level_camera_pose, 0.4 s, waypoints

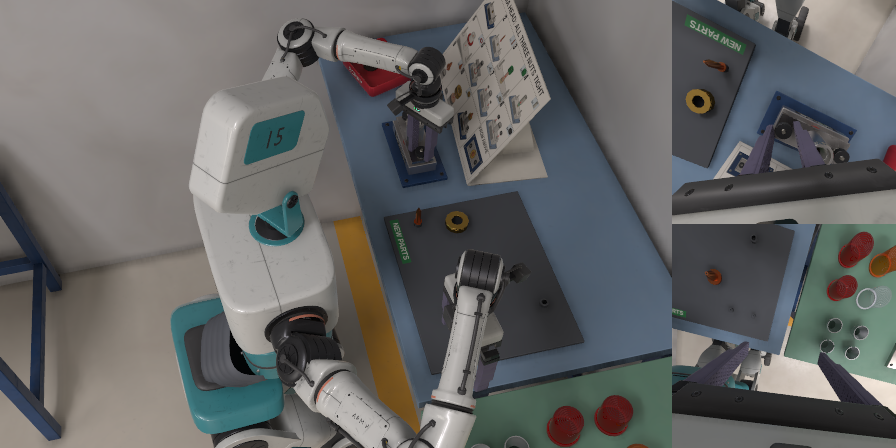R 173 1252 631, 0 100 0, 32 0 -95, 128. L 137 1360 1201, 0 100 0, -72 0 70, 36. Base. Camera 1425, -4 81 59, 100 4 0
R543813408500600500532500405128 L534840550500600500428500570036 B500500500

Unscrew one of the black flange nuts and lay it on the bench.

L534840550500600500428500569000
